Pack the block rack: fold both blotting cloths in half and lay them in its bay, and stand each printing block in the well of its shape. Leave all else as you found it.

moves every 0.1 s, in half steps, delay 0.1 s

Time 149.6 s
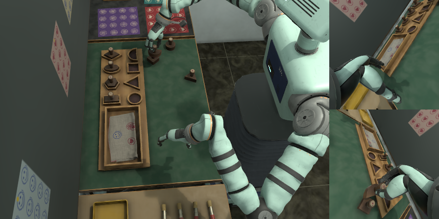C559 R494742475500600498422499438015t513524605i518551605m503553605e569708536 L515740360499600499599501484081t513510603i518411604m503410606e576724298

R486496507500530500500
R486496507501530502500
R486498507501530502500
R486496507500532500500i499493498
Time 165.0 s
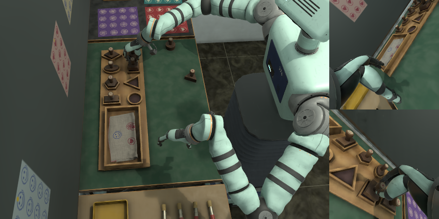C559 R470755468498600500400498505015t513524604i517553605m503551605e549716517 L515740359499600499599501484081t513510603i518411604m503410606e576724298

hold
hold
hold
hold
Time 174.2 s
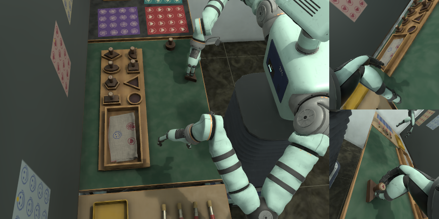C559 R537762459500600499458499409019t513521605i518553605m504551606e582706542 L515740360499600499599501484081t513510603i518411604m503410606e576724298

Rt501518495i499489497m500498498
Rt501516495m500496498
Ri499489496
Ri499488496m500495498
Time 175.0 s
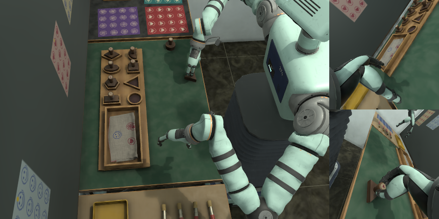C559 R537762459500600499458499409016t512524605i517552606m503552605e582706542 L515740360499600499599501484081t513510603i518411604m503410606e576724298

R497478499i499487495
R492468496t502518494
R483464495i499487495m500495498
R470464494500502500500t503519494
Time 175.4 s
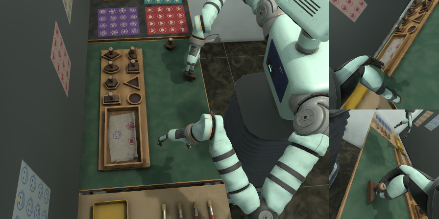C559 R535757458500600499458499409015t512524605i517552606m503552605e581703542 L515740360499600499599501484081t513510603i518411604m503410606e576724298

R456468490i500486495
R440476488500504500500t503519494
R431482485t503520494m501494498
R422488484500504500500
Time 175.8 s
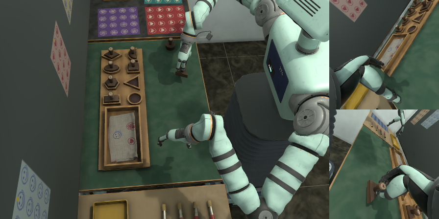C559 R524751456500600499456500410015t512524605i519551606m503552605e574704539 L515740360499600499599501484081t513510603i518411604m503410606e576724298

R417494483501506502500t503520493i498486494
R418496485501506502500
R419496487499506503500
R416498486499506503500
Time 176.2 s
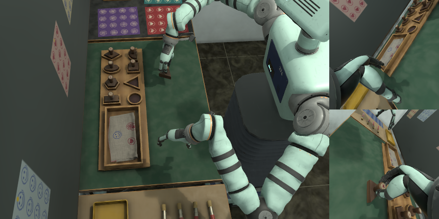C559 R505751453501600499453500412015t512524605i519551605m504552605e562708532 L515740360499600499599501484081t513510603i518411604m503410606e576724298

R416500486501506502500
R419498487501506502500
R422498486501506502500
R433502486
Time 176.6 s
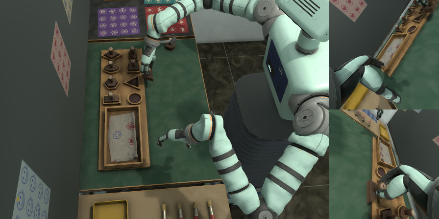C559 R486751450501600499449500414015t512524604i519551605m504552605e551711521 L515741359499600499599501484081t513510603i518411604m503410606e576724298

R445504488501504504500
R458508490
R470510494
R482512498
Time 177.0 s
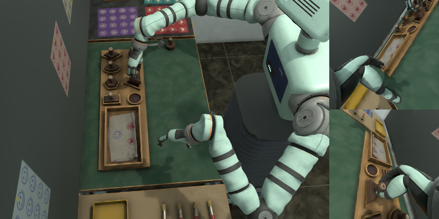C559 R475753447501600500448500415015t512524604i519551605m504552605e544713512 L515740359499600499599501484081t513510603i518411604m503410606e576724298

R493510498
R500506500
hold
R500498500t504520493i498485494m500494497
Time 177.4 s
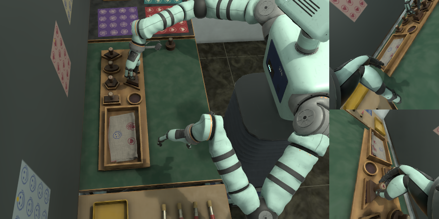C559 R473755447500600500447500415015t512524604i519551605m504552605e543714509 L515740359499600499599501484081t513510603i518411604m503410606e576724298

hold
hold
hold
R504496501500502500500
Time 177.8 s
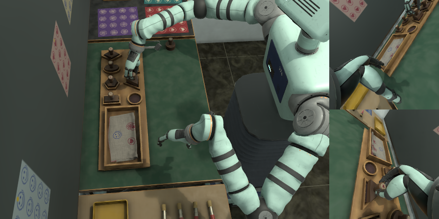C559 R472755447500600500447500415015t514524605i518551605m504551605e542714509 L515741359499600499599501484081t513510603i518411604m503410606e576724298

R504498501498502501500
R504500501498502501500
R502502499
R502504499
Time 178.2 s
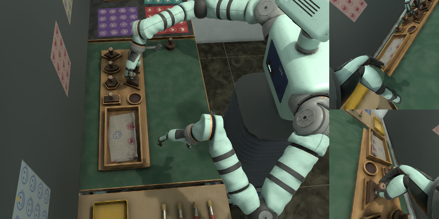C559 R473756447500600499446499416015t514524605i518551605m504551605e543714510 L515740359499600499599501484081t513510603i518411604m503410606e576724298

R502504499
R502504499
R502506499
R503504501
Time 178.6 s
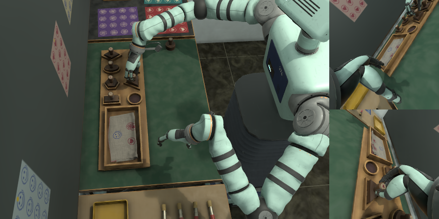C559 R473757447500600499446499416015t513524605i518551605m504551605e543715509 L515740359499600499599501484081t513510603i518411604m503410606e576724298

R504504501
R504504499
R502502499
R503496501
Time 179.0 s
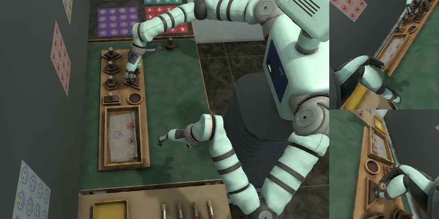C559 R473759447500600499446499416015t513524605i518551605m504551605e543716509 L515740359499600499599501484081t513510603i518411604m503410606e576724298

hold
R502496499t502520493m500495498
hold
hold
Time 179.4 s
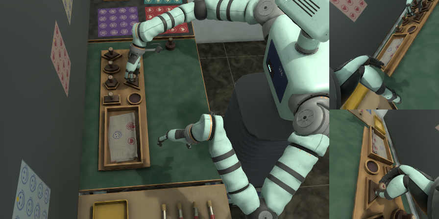C559 R473759447500600499446499416015t513524605i518551605m503551605e543716509 L515741359499600499599501484081t513510603i518411604m503410606e576724298

hold
Rt501515496i499488496m500496499
R502498499t500505499i500496499m500499500
Rt500499500i500501500m500501500
R503498501t500499500i500501500
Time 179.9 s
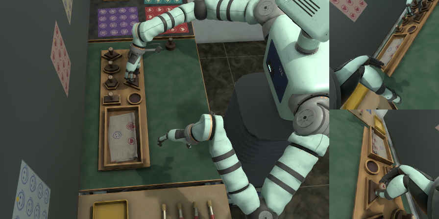C559 R473759447500600499446499416016t513523605i518552606m503552605e543716509 L515740359499600499599501484081t513510603i518411604m503410606e576724298

Rt501499500i500502500m500502500
Rt501498500i500502500m500503500
Rt500495500i500507500m500506500
Rt500490500i500512500m500511500
Rt500489499i500513499m500513500
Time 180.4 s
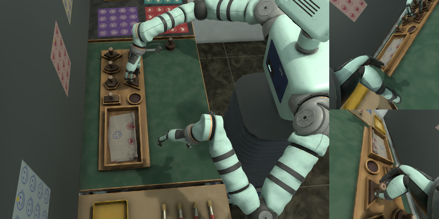C559 R473759447500600499446499416023t513520605i518555606m503556605e543716509 L515741359499600499599501484081t513510603i518411604m503410606e576724298

Rt500492499
Rt500496500i500505500
hold
hold
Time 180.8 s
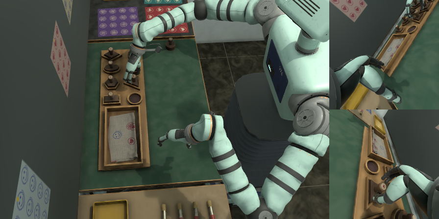C559 R473759447500600499446499416046t513510605i518569605m503568605e543716509 L515740359499600499599501484081t513510603i518411604m503410606e576724298

hold
R502494499
R502488499
R504480501
R506472506
